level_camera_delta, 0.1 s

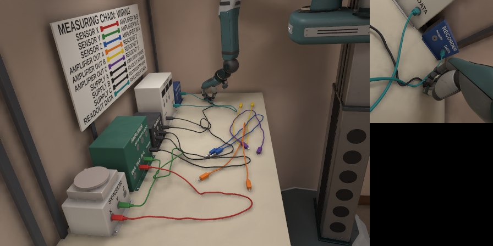R 84 550 1400, 4 96 29, -92 -7 37, 7, tips 16 36 124, 23 59 125, 2 58 125. Base. Camera 567, -4 44 90, 100 9 0

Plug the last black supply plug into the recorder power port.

R501502500500500500493t503529486i498484494m503486493 B500500500
